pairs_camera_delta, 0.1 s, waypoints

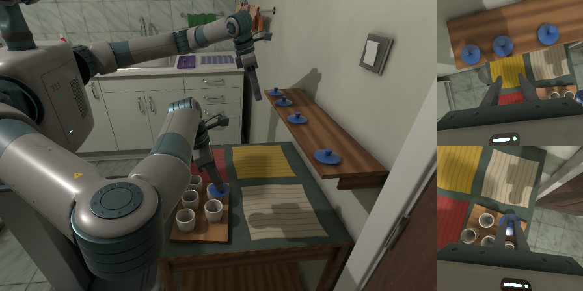R 1 119 735, 33 76 56, 16 53 -83, 17. L 150 -198 926, 32 80 51, -1 54 -84, 46. Base. Camera 1437, -2 -84 -54

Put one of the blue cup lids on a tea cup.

R: position x=-17 y=+48 z=+41 rotation rx=+0.0 ry=-0.2 rz=+0.2 grip=-4 | L: position x=+94 y=-22 z=-5 rotation rx=+0.3 ry=+0.2 rz=-0.6
